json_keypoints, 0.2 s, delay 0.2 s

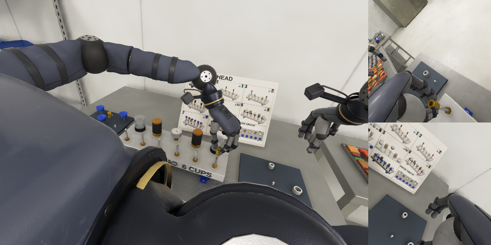R 489 -443 207, 0 0 -100, 100 -2 0, 52, tips 15 13 124, 24 80 126, 6 80 126, -10 40 66, -21 39 60. L 437 -206 140, 0 0 -100, 36 93 0, 8, tips 15 -34 125, 24 -56 126, 6 -58 125, -10 -43 56, -22 -42 51. Base. Camera 20 -189 489, 81 21 -55, 30 -95 8
{"right": {"points": [489.4, -443.0, 326.8, 453.6, -442.0, 206.8, 525.4, -443.7, 206.8], "thumb": [15.3, 13.1, 124.3], "index": [23.7, 79.8, 125.7], "middle": [6.1, 79.8, 125.6], "ring": [-9.9, 40.0, 65.8], "little": [-21.5, 39.2, 59.9]}, "left": {"points": [437.5, -206.2, 260.4, 442.4, -193.0, 140.4, 432.2, -219.1, 140.4], "thumb": [15.1, -33.9, 124.6], "index": [23.5, -56.3, 125.9], "middle": [5.9, -57.6, 125.1], "ring": [-10.1, -43.3, 55.8], "little": [-21.9, -41.6, 51.1]}, "base": [0.0, 0.0, 0.000]}

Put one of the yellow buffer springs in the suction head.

{"right": {"points": [489.6, -443.0, 326.6, 453.8, -442.1, 206.6, 525.6, -443.7, 206.7], "thumb": [15.5, 12.7, 124.3], "index": [23.7, 79.5, 125.7], "middle": [6.1, 79.4, 125.6], "little": [-21.7, 39.1, 59.3]}, "left": {"points": [440.8, -206.4, 255.4, 441.4, -195.9, 135.5, 434.1, -214.5, 135.5], "thumb": [16.5, -44.0, 121.5], "index": [22.2, -50.4, 123.9], "middle": [6.1, -52.6, 123.1], "ring": [-10.3, -43.6, 55.6], "little": [-21.2, -40.7, 52.0]}, "base": [0.1, 0.0, 0.000]}
